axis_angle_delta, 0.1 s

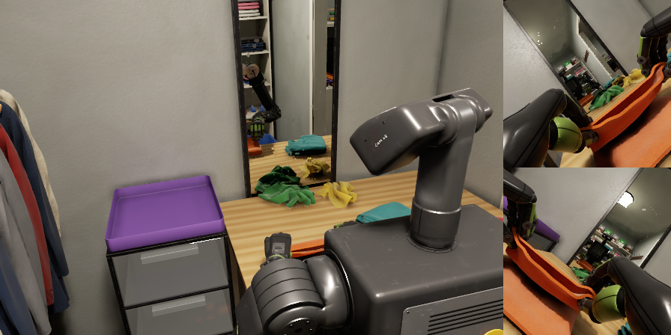R 547 -89 869, 67 24 -70, 66 24 71, 1, tips 16 40 123, 22 57 125, 3 56 125, -13 51 122, -28 53 109. L 548 74 872, 67 -24 -70, -66 24 -71, 2, tips 17 -36 126, 22 -52 126, 4 -53 127, -13 -47 121, -27 -49 109. Base. Camera -396 346 1580, 90 -17 -40, -22 -97 -6

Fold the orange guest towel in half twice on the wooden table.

right position: -0.6 0.0 -0.4; rotation: 0.73 -0.68 0.00 0.5; gripper: 0.0; thumb: 0.0 1.4 -0.5; index: -0.1 -0.9 -0.3; middle: 0.0 -0.4 -0.2; ring: 0.0 0.1 0.0
left position: -0.6 0.0 -0.5; gripper: 0.0; thumb: 0.0 -2.3 -0.8; index: -0.2 1.2 -0.4; middle: 0.0 0.8 -0.4; ring: 0.0 0.0 0.0; little: 0.0 0.0 0.0
